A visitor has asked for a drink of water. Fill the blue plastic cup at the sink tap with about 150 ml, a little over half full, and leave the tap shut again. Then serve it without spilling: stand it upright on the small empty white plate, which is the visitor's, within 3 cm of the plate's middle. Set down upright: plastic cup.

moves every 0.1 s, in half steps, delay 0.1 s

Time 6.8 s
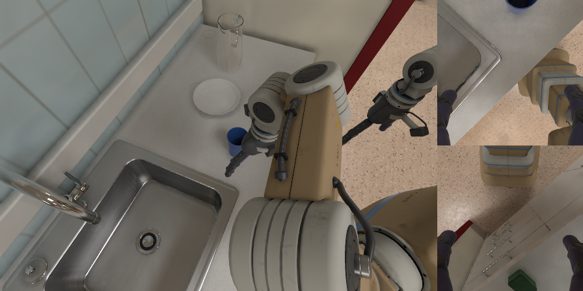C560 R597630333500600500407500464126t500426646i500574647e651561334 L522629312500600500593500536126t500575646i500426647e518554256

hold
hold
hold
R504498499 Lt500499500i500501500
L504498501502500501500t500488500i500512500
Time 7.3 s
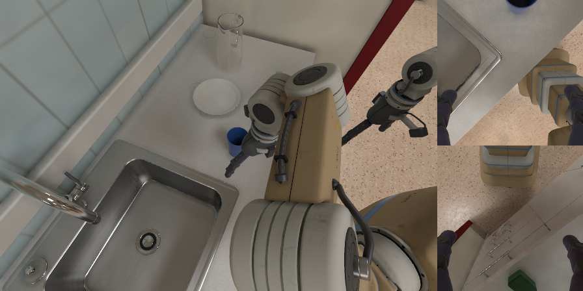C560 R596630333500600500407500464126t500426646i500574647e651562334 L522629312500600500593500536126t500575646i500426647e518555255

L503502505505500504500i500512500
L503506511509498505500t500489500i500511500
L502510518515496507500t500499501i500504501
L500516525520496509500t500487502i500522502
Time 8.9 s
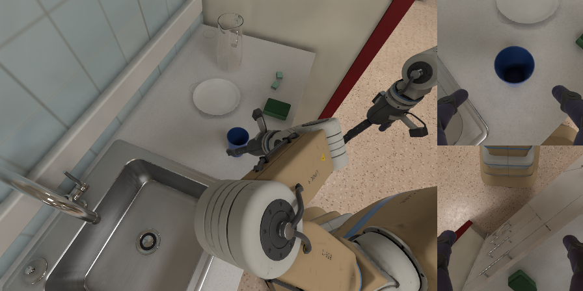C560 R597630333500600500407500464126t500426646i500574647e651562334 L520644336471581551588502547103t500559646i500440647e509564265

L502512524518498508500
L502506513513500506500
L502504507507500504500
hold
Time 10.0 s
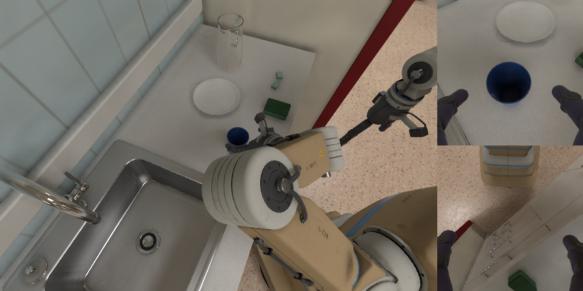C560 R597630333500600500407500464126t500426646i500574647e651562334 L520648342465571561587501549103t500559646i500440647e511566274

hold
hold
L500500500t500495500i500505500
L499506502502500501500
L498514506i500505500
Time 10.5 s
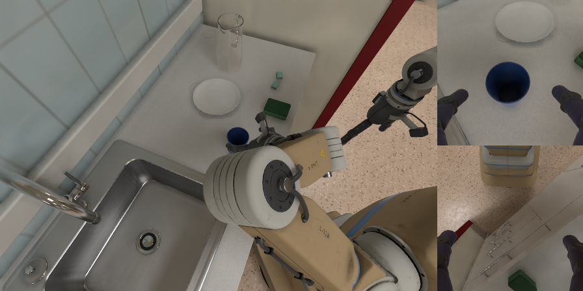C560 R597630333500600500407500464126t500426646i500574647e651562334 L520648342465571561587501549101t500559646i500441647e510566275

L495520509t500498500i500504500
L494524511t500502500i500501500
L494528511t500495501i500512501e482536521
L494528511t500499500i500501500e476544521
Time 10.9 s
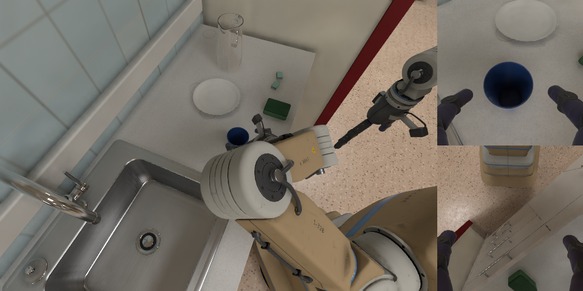C560 R597630333500600500407500464126t500426646i500574647e651562334 L518653345465571562587500549093t500555646i500446647e508572279

L494526511t500493500i500510500e480540516
L492524510t500501500i500495500e485532514
L493524508i500496500
L496516505
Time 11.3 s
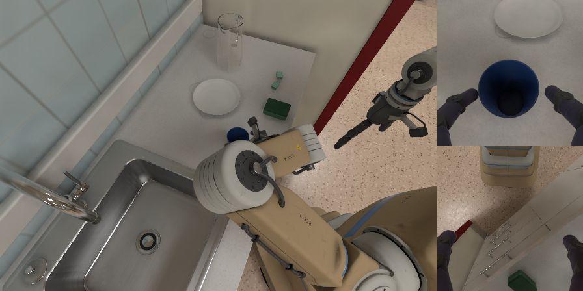C560 R597630333500600500407500464126t500426646i500574647e651562334 L517659347465571561587500549081t500550646i500453647e505577282

L501510504
hold
hold
L503498499
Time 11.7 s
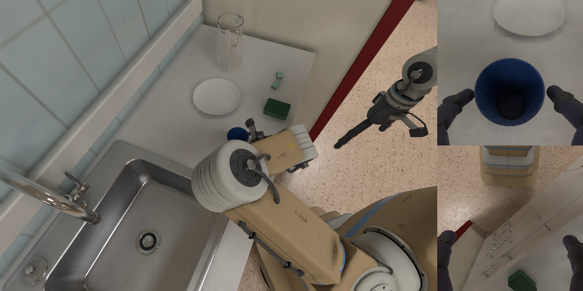C560 R597630333500600500407500464126t500426646i500574647e651562334 L516662349465571562587500549089t500553646i500448647e505580283

hold
Lt500493500i500504500
hold
Li500504500
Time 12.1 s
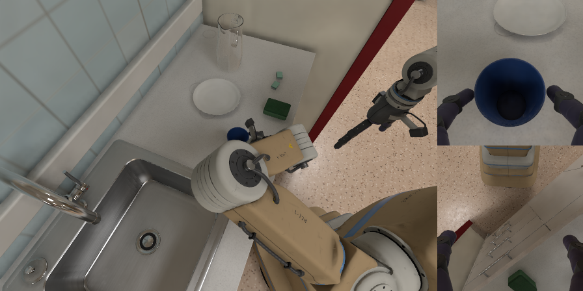C560 R597630333500600500407500464126t500426646i500574647e651562334 L516662349465571562587500549084t500550646i500449647e504580283

Lt500499500i500504500
L503496497500498500500i500504500
Lt500499500i500504500
Lt500498500i500505500
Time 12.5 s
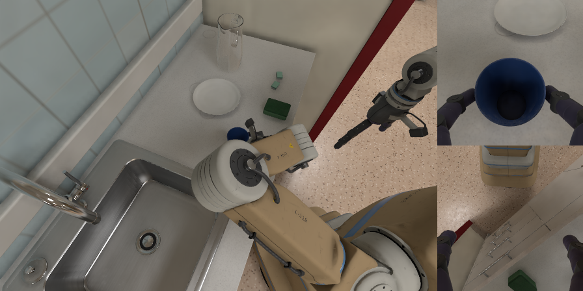C560 R597630333500600500407500464126t500426646i500574647e651562334 L516662348465571561587500550076t500547646i500454647e505580283

Lt500497500i500505500
Lt500497500i500505500
Lt500497500i500505500
Lt500496500i500505500
Lt500500499i500500499
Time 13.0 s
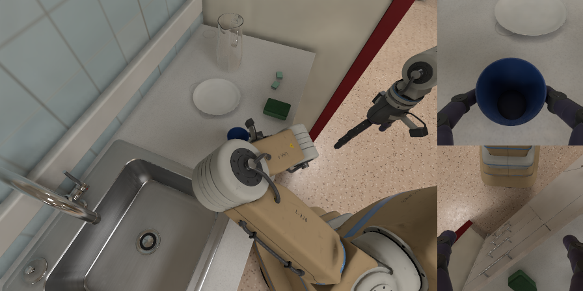C560 R597630333500600500407500464126t500426646i500574647e651562334 L515662348465571561587500550067t500543646i500460647e505579283

Lt500496499i500506499
Lt500492499i500513498
L504496499t500488499i500518497
hold
Lt500487498i500518497
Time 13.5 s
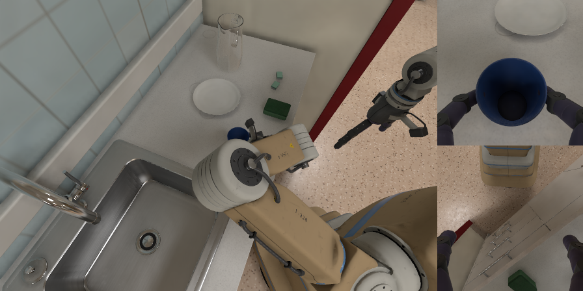C560 R597630333500600500407500464126t500426646i500574647e651562334 L516662348465571561587500550064t500542646i500462646e505579283

Lt500487499
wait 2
L503494499
L501488496
L498478493
L497470491500498500500
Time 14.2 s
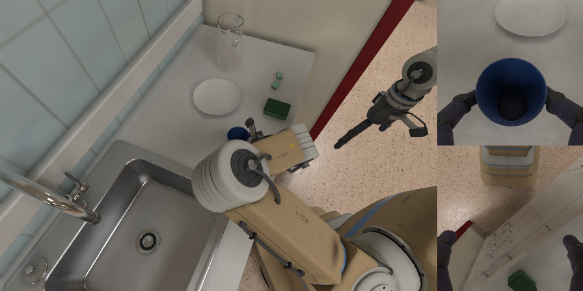C560 R597630333500600500407500464126t500426646i500574647e651562334 L515660348465571561587500550063t500542646i500462646e504578282

L494466485500496500500
L489468482500494500500
L480476477500492500500
L472486470500492500500
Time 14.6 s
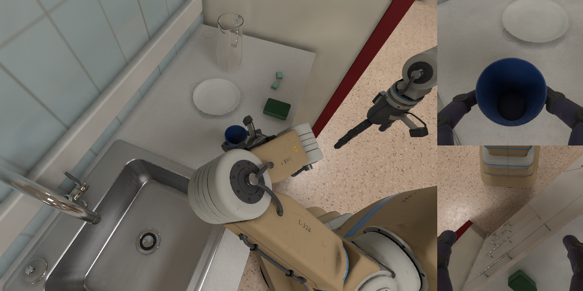C560 R597630333500600500407500464126t500426646i500574647e651562334 L513655345463571560585500552063t500542646i500462646e504576277

L459490459500490500500
L448492449500488500500
L438494441500486500500e472516425
L431492437499484502500e477512416
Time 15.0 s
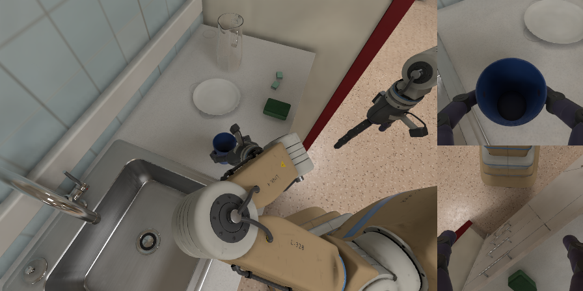C560 R596630333500600500407500464126t500426646i500574647e651562334 L500653334458571557580499560063t500542646i500462646e497578262

L431492437499484502500e483518414
L433494435500484500500e484528410
L440498433500486500500e491530415
L448500430499486502500e494532418
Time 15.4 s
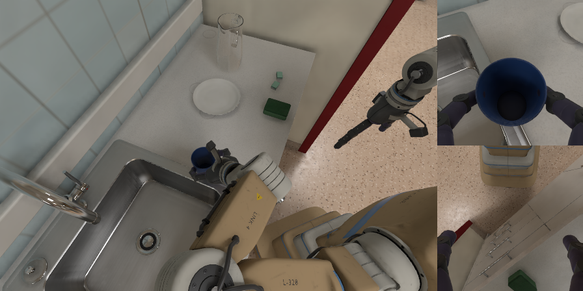C560 R597630333500600500407500464126t500426646i500574647e651562334 L487653323453571553574499567063t500542646i500462646e494582247

L457502428499486502500e498536423
L461506428499486502500e502542425
L465510427499486502500e510538427
L471514429497488501500e523510432
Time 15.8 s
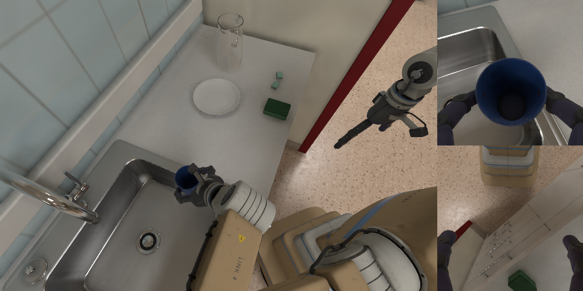C560 R597630333500600500407500464126t500426646i500574647e652562334 L477655308448571549568499573063t500542646i500462646e493590229

L472516427497488501500e540478431
L467520423500488500500e550476428
L464524420500488500500
L459528427500488500500
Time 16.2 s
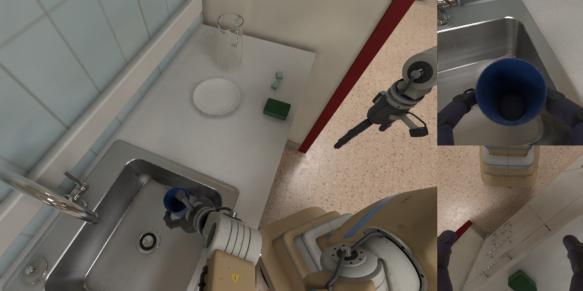C560 R597630333500600500407500464126t500426646i500574647e652562334 L470659293444570544562499579063t500542646i500462646e501589214

L455532434498488499500
L451532450498490499500
L447534463500492500500
L443542475500494500500
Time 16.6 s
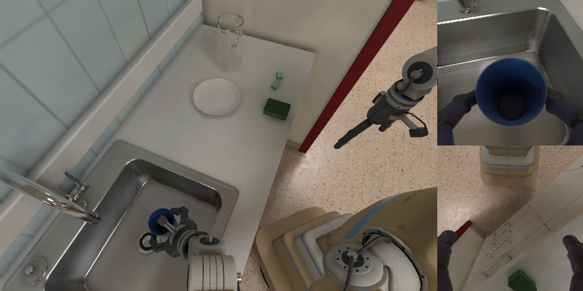C560 R597630333500600500407500464126t500426646i500574647e651562334 L459666281441571539555500583063t500542646i500462646e507590204

L441550480500496500500
L441554488499496502500
L439560492499496502500
L444564496500496500500
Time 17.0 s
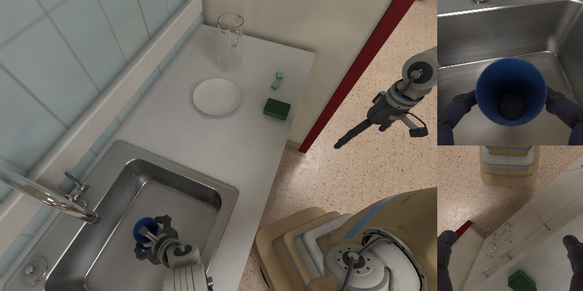C560 R597630333500600500407500464126t500426646i500574647e652562334 L445678278440571537553500585063t500542646i500462646e504596206

L454564497
L464558501
L472552501
L478548503
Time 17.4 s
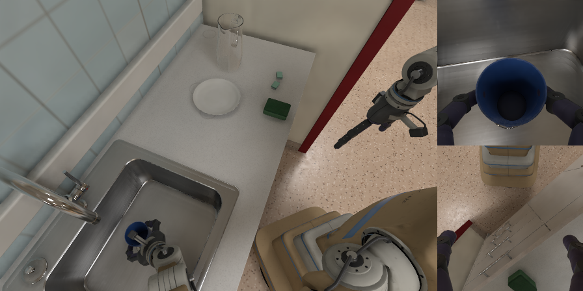C560 R597630333500600500407500464126t500426646i500574647e652562335 L435692277440571536552500586063t500542646i500462646e497603212

L482542504
L487532506
L492522506
L497514503
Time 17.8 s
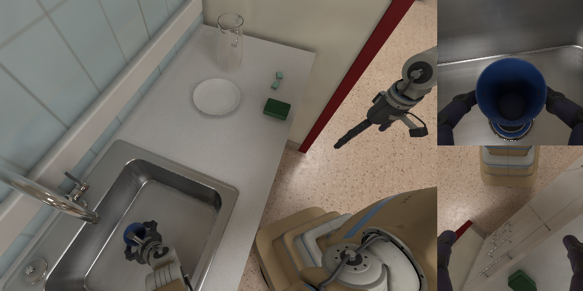C560 R597630333500600500407500464126t500426646i500574647e652562335 L431701279440571537552500586063t500542646i500462646e494609218

L502506501
L503500499
hold
hold
hold
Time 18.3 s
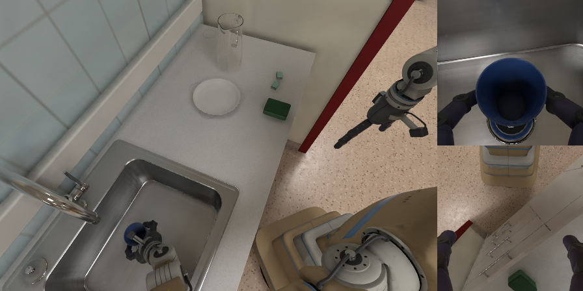C560 R597630333500600500407500464126t500426646i500574647e652562334 L430703279440571536551500586063t500542646i500462646e493611219

L503498499
L501502498
L501504498
L503504499
L504502499
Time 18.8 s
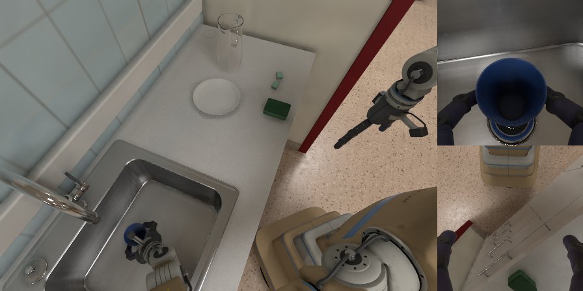C560 R597630333500600500407500464126t500426646i500574647e652562334 L430704279440571536551500586063t500542646i500462646e493612220

L502502501
L502500501
L503500499
L503496499
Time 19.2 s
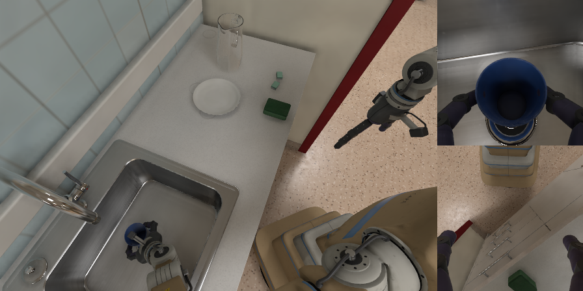C560 R597630333500600500407500464126t500426646i500574647e652562334 L430705279440571537551500586063t500542646i500462646e492612220

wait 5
Lt500494499i500509499
Lt500499500i500501500
Lt500502500i500498500
Lt500504500i500496500
Lt500510500i500489500
Lt500516500i500482500
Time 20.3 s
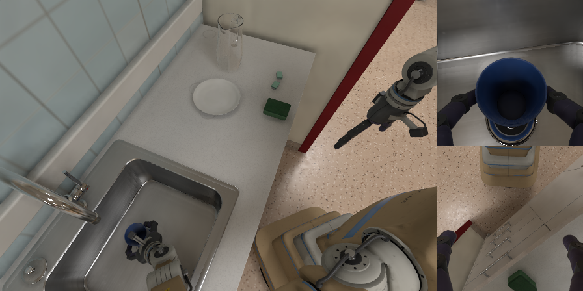C560 R597630333500600500407500464126t500426646i500574647e652562334 L430705279440571536551500586070t500545646i500459646e492612220

Lt500511500i500486500
Lt500505500
Li500498500
hold
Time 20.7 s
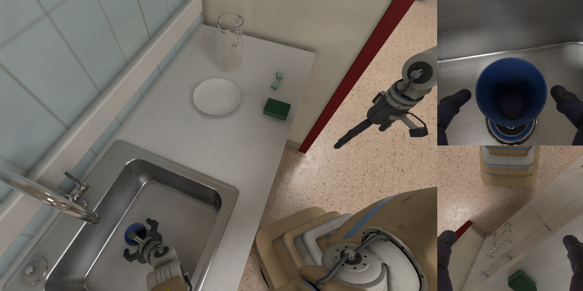C560 R597630333500600500407500464126t500426646i500574647e652562334 L430705279440571536551500586098t500558646i500443646e492612220

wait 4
L505494497
L508490496
L511480493499498502500
L513472492
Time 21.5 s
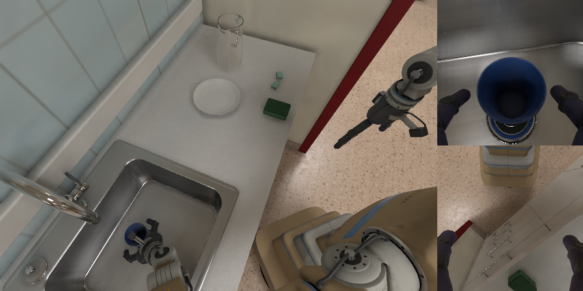C560 R597630333500600500407500464126t500426646i500574647e652562334 L431704278440571536551500586098t500558646i500443647e493612220

L518464491501500503500
L521456494503500503500
L521450501503498503500
L522448510503498505500
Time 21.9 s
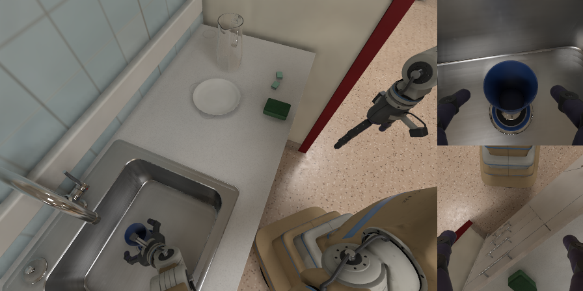C560 R597630333500600500407500464126t500426646i500574647e652562334 L434696277438569536550500586098t500558646i500443647e495607216

L523450527502496507500
L521450543504494508500
L516450552504492508500
L509448556505490510500
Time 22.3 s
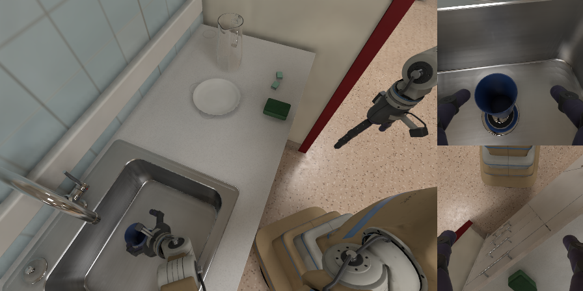C560 R597630333500600500407500464126t500426646i500574647e652562334 L438686284433565536547500588098t500558646i500443647e496604214

L500448551505488510500
L490446543506488513500
L487446540506490513500
L486446542506490515500
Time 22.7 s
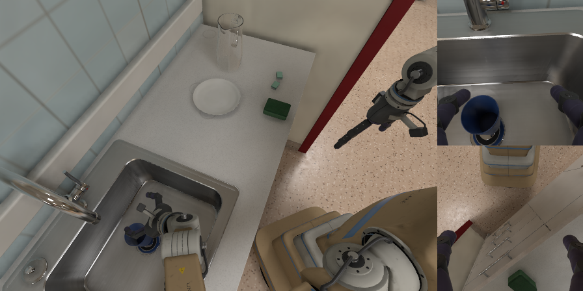C560 R597630333500600500407500464126t500426646i500574647e651562334 L437675294426558533540500592098t500558646i500443647e494608218

L485444544505488516500
L483446543505486516500
L484446541505486516500
L483448537505486516500
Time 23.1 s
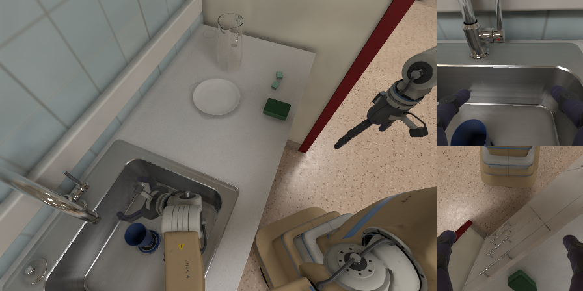C560 R597630333500600500407500464126t500426646i500574647e652562334 L433664303417549528532500595098t500558646i500443647e490613226

L478450528505488516500
L471454522505488516500
L465456516503488516500
L458458511503488516500
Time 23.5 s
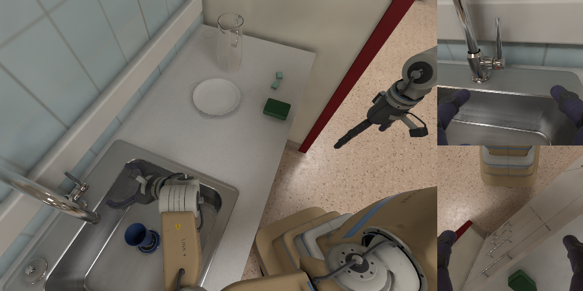C560 R597630333500600500407500464126t500426646i500574647e652562334 L426655309410538522524500597098t500558646i500443647e488618235

L458464507503490516500
L460466501502492513500
L467470497503494511500
L476478496501496509500
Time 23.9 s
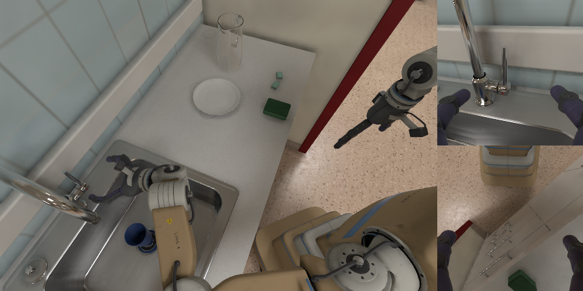C560 R597630333500600500407500464126t500426646i500574647e652562334 L416647310406529516516500599098t500558646i500443647e487620239

L487484496502496507500
L494488498501498504500
L499492497
hold
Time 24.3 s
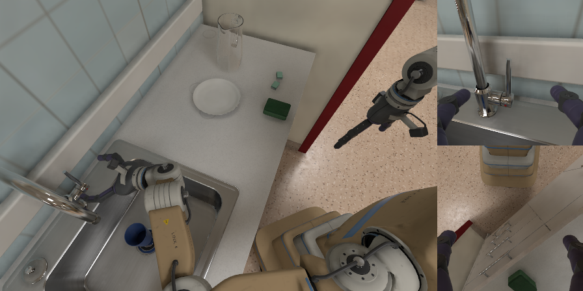C560 R597630333500600500407500464126t500426646i500574647e652562334 L413645310404526514514500599098t500558646i500443647e487620239

hold
hold
L504496499
hold
L506494500
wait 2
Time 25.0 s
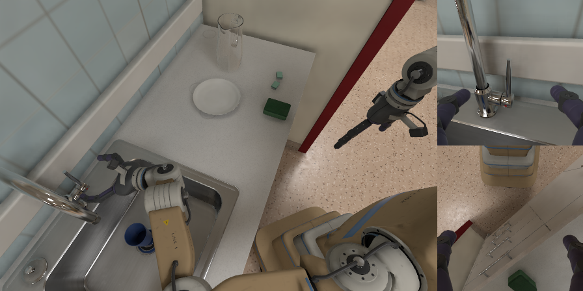C560 R597630333500600500407500464126t500426646i500574647e652562334 L413645310404526514514500599098t500558646i500443647e487620239

hold
R501494496499500502500
R497490495499500504500
R492480493497500509500e511488493
R485472489495500515500e520482492
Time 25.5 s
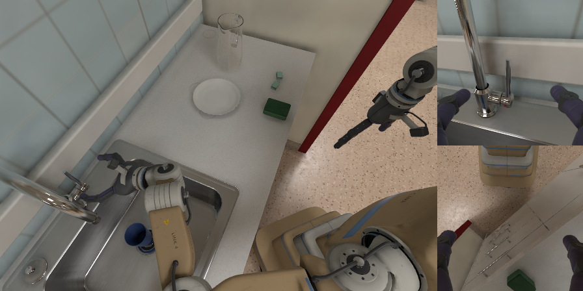C560 R596630333499600499407499464126t500426646i500574647e652562334 L413645310404526514514500599098t500558646i500443647e487620239

R478458484492500518500e523482493
R472448482490500524500e525482496
R467440480488500530500e527488507
R463436479487500532500e524496517
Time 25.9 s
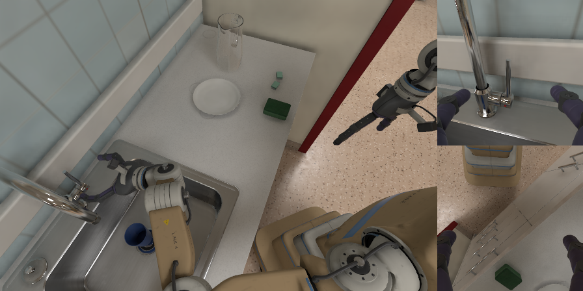C560 R590622330486599494408485464126t500426646i500574647e657558333 L413645310404525514514500599098t500558646i500443647e487620239

R460434476487500533500e517500518
R455432472486500535500
R455430472486500535500
R454428474486500535500
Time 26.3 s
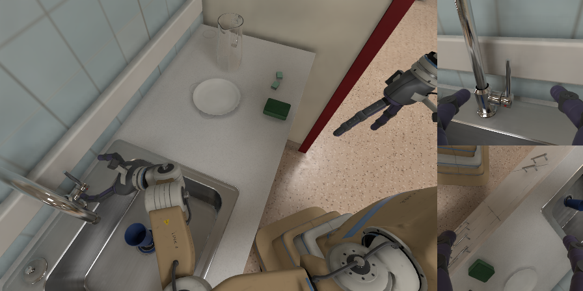C560 R580608325463592486414461467126t500426646i500574647e662557336 L413645310404526514514500599098t500558646i500443647e487620239

R456430475486500535500
R458432473486500535500
R456432473485500537500
R453432471486500535500
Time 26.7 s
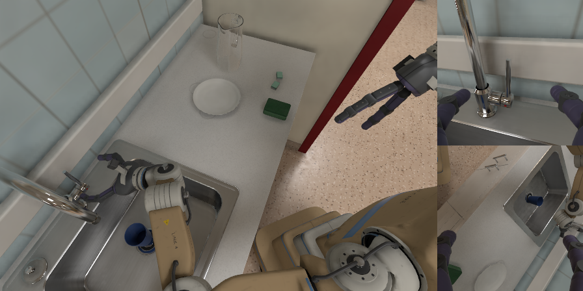C560 R570593320442578477427438472126t500426646i500574647e664559340 L413645310404526514514500599098t500558646i500443647e487620239

R453434471486500535500
R455436472486498535500
R456432475485500537500
R458430475486500535500
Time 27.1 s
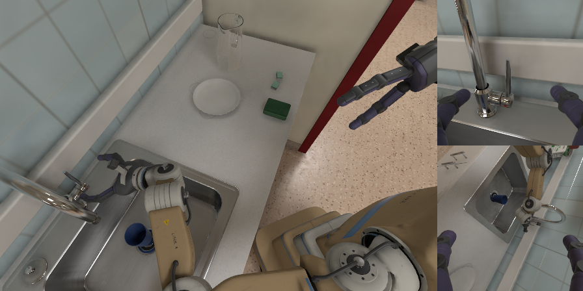C560 R557577313423556470448417480126t500426646i500574647e661563344 L413645310404526514514500599098t500558646i500443647e487620239

R458432475487500533500
R454434474487500533500
R458440480487500532500e475516500
R464448482489500528500e477514499
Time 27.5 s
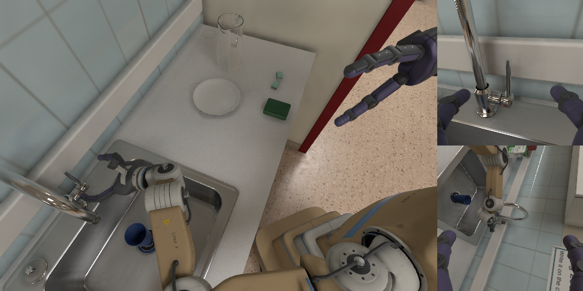C560 R548564309413536466466407487126t500426646i500574647e657565344 L413645310404526514514500599098t500558646i500443647e487620239

R472456482490500524500
R480466483494500519500
R489476490496500513500
R494486494
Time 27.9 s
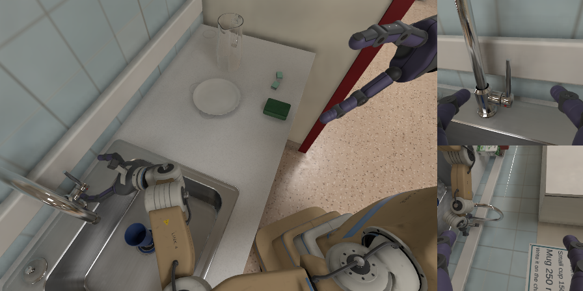C560 R540554305408518464483402494126t500426646i500574647e653568343 L413645310404526514514500599098t500558646i500443647e487620239

hold
hold
R505498497499500502500
hold
